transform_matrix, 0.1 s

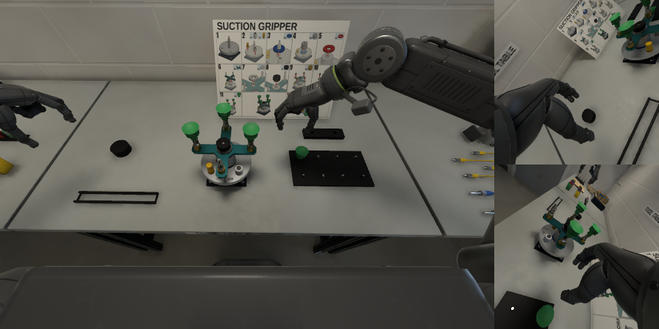R 443 -115 166, 0 0 -100, 25 97 0, 50, tips 13 8 105, 20 70 105, 5 70 105, -9 34 56, -18 33 50. L 381 400 222, 0 0 -100, -91 42 0, 64, tips 12 -1 105, 20 -78 105, 5 -78 105, -9 -34 56, -18 -33 50. Base. Head 0 57. Camera 122 1 493, 54 0 -84, 0 -100 0
right matrix: -0.967 0.255 -0.001 0.443 0.255 0.967 0.000 -0.115 0.001 0.000 -1.000 0.166; gripper: 0.050; thumb: 0.013 0.008 0.105; index: 0.020 0.070 0.105; middle: 0.005 0.070 0.105; ring: -0.009 0.034 0.056; little: -0.018 0.033 0.050
left matrix: -0.422 -0.907 -0.001 0.381 -0.907 0.422 -0.002 0.400 0.002 0.001 -1.000 0.222; gripper: 0.064; thumb: 0.012 -0.001 0.105; index: 0.020 -0.078 0.105; middle: 0.005 -0.078 0.105; ring: -0.009 -0.034 0.056; little: -0.018 -0.033 0.050
base: 0.000 0.000 0.000
head: 0.001 0.999

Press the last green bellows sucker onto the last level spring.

right matrix: -0.965 0.263 -0.001 0.453 0.263 0.965 0.000 -0.151 0.001 0.000 -1.000 0.112; index: 0.020 0.071 0.105; middle: 0.005 0.071 0.105
left matrix: -0.422 -0.907 -0.001 0.380 -0.907 0.422 -0.001 0.400 0.002 0.000 -1.000 0.222; gripper: 0.065; index: 0.019 -0.078 0.105
